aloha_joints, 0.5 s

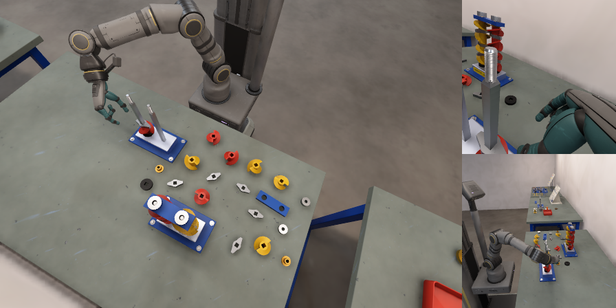R joints 30 17 -9 81 49 77 -45, 487 -136 909, -7 49 -87, 99 13 0, 26, tips 13 12 105, 12 66 105, 6 37 59. Torso joints 314. Base. Camera 707 327 1502, -41 -12 -90, -44 90 8
[0.526, 0.299, -0.150, 1.414, 0.856, 1.347, -0.782, 0.33, 0.013, 0.012, 0.105, 0.012, 0.066, 0.105, 0.006, 0.037, 0.059, 0.314, 0.000, 0.000, 0.000]

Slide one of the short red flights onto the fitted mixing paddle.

[0.231, 0.236, -0.102, 1.326, 0.665, 1.058, -0.214, 0.33, 0.013, 0.012, 0.105, 0.012, 0.066, 0.105, 0.006, 0.037, 0.062, 0.314, 0.000, 0.000, 0.000]
